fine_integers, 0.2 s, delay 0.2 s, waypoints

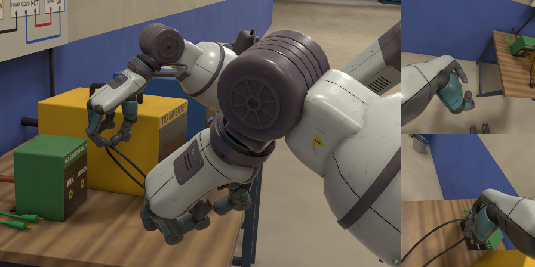R 743 -236 1009, 9 -13 -99, 83 55 1, 0, tips 25 48 134, 28 66 136, 8 56 78. L 542 319 1089, -28 -61 -74, -91 -7 40, 13, tips 24 -35 133, 26 -82 135, 9 -55 93. Base. Camera 567 975 1382, -2 -96 -27, -100 1 5
74340,-23572,100862,14149,26400,-1074,0,2450,4800,13449,2751,6587,13637,844,5561,7828,54155,31943,108867,18826,-15214,2233,1306,2440,-3468,13348,2594,-8166,13539,880,-5461,9297,0,0,0

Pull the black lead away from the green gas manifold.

70329,-25549,107862,14302,26475,-1077,0,2762,6994,12040,3250,4606,12231,844,5535,7845,54133,31941,108846,18911,-15156,2223,1438,2350,-3420,13354,2553,-8246,13551,881,-5462,9308,-8,6,-1
